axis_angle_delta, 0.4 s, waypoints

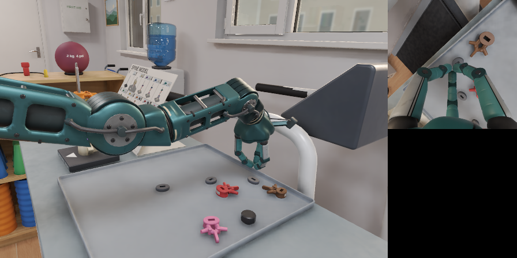R 797 2 924, 28 9 -96, -90 -31 -30, 4, tips 0 -10 152, 9 5 153, -9 5 152. Base. Camera 272 -439 1231, 55 77 -31, 82 -57 4

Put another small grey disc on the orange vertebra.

position: 0.0 0.0 -0.8; gripper: 0.4; thumb: 0.0 0.1 0.0; index: 0.0 0.0 0.0; middle: 0.0 0.0 0.0
base: 0.0 0.0 0.0
